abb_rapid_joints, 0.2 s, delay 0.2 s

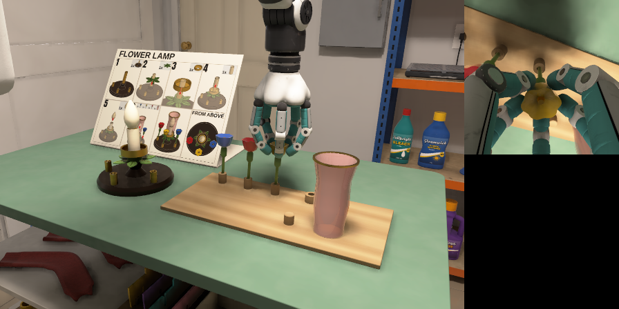R joints 14 59 76 0 44 114, 679 -154 109, 0 0 -100, -62 -79 0, 29, tips 0 -23 147, 21 -7 147, 13 18 147, -13 18 147, -22 -7 147. Torso joints 830. Base. Camera -17 -339 338, 87 36 -33, 38 -92 1
MoveAbsJ [14.2,59.5,76.0,0.3,44.3,113.9], vmax, fine, tool0;
g_MoveTo 28.9;
Set_thumb [0.0,-23.1,147.2];
Set_index [21.4,-7.2,146.7];
Set_middle [13.1,17.6,147.4];
Set_ring [-13.4,17.7,147.1];
Set_little [-21.8,-7.3,147.1];
Set_torso [830.0];
Set_base [0.0,0.0,0.0];

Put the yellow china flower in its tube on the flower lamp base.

MoveAbsJ [14.2,59.2,76.1,0.3,44.4,113.8], vmax, fine, tool0;
g_MoveTo 10.6;
Set_thumb [0.0,-8.6,140.1];
Set_index [5.4,-2.1,137.5];
Set_middle [1.0,1.4,137.3];
Set_ring [-1.4,2.3,137.3];
Set_little [-3.7,-1.4,137.2];
